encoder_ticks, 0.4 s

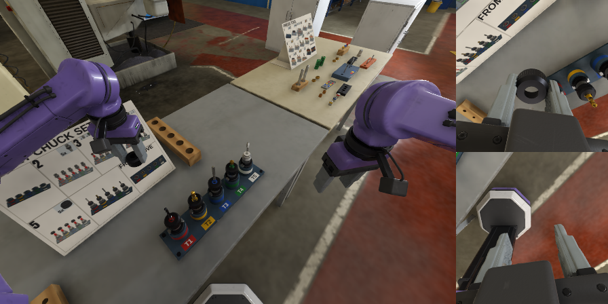R joints 154 68 50 131 -24 -113 82, 356 -247 1103, 1 0 -100, 19 -98 0, 59. L joints 90 61 112 113 -25 -143 111, 443 255 1095, 0 1 -100, 3 -100 -1, 40. Torso joints 759. Base. Head 0 49. Camera 128 0 1472, 66 0 -75, 0 -100 0
3799,2824,2615,3537,1773,759,2976,59,3075,2746,3318,3335,1761,426,3313,40,759,0,0,2048,2047,2602

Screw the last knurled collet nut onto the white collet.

3797,2827,2614,3539,1768,761,2975,59,3068,2501,3302,3162,1681,436,3363,30,761,0,0,2048,2047,2602
